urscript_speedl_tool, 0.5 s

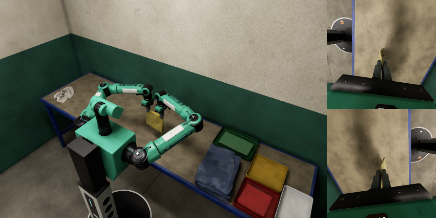R -13 1174 1355, 1 100 0, -57 0 -82, 6. L -124 1172 1431, 0 100 0, 57 0 82, 5. Base. Camera 1470, 0 63 78, 100 0 0

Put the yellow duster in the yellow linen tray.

speedl(in_tool([0.000, 0.000, 0.000, 0.00, 0.00, 0.00]), a=5) # right
rq_move(238) # right
speedl(in_tool([0.000, 0.000, 0.000, 0.00, 0.00, 0.00]), a=5) # left
rq_move(255) # left
set_base([0.013, -0.086, 0.000])
